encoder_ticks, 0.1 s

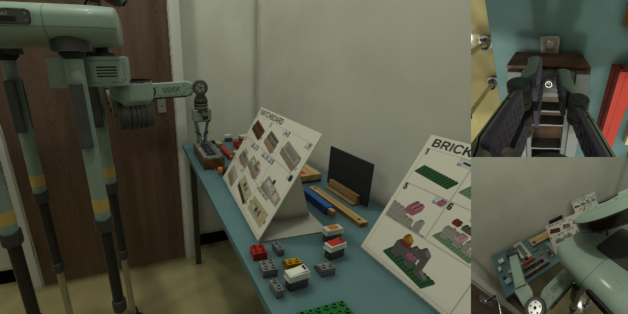R joints -107 94 85 118 84 93 77, 512 320 828, 0 0 -100, 100 3 0, 14. Torso joints 606. Base. Camera 255 -994 1184, 29 90 -32, 95 -31 -1
827,3113,3011,3388,3007,3108,2928,14,606,0,0,2048

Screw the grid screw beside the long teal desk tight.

827,3114,3005,3388,3004,3112,2986,0,603,0,0,2048
